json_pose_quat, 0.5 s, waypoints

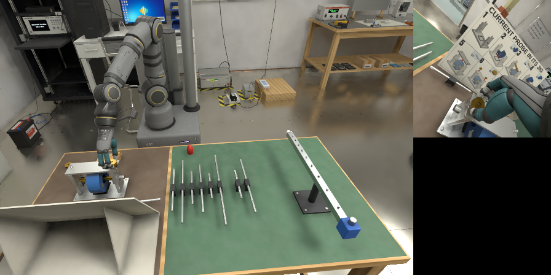R 444 -109 134, 0 1 -100, 98 -22 -1, 22, tips 14 22 104, 18 57 105, 3 57 106. Base. Camera 1022 159 637, -80 5 -60, 9 100 -2
{"arm": {"position": [0.444, -0.109, 0.134], "rotation": [0.003, -0.780, -0.625, 0.000], "gripper": 0.022, "thumb": [0.014, 0.022, 0.104], "index": [0.018, 0.057, 0.105], "middle": [0.003, 0.057, 0.106]}, "base": [0.000, 0.000, 0.000]}

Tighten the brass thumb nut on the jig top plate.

{"arm": {"position": [0.446, -0.109, 0.134], "rotation": [0.000, -0.990, -0.138, -0.001], "gripper": 0.006, "thumb": [0.014, 0.033, 0.101], "index": [0.018, 0.049, 0.103], "middle": [0.003, 0.051, 0.104]}}
